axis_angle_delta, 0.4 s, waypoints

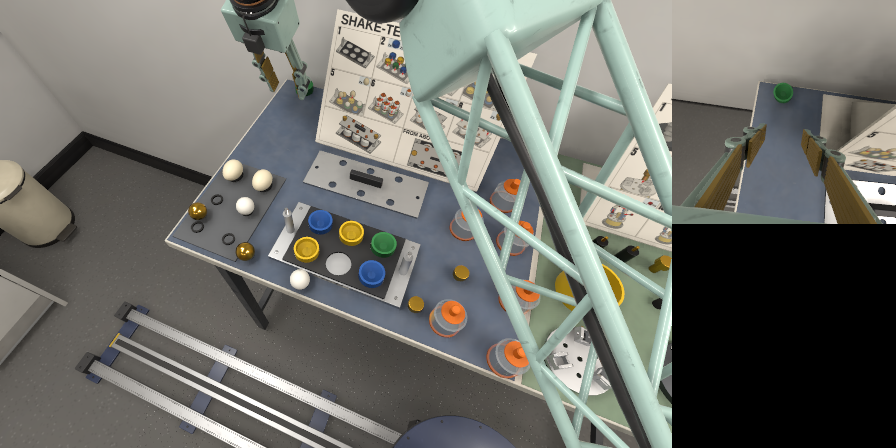R 812 -681 99, -1 -27 -96, -100 -1 1, 70. Base. Camera 404 -31 680, 20 -47 -86, -92 -39 0

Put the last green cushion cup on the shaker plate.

position: 1.3 -7.7 -1.1; rotation: -0.88 -0.47 -0.06 1.5
base: 0.0 0.0 0.0
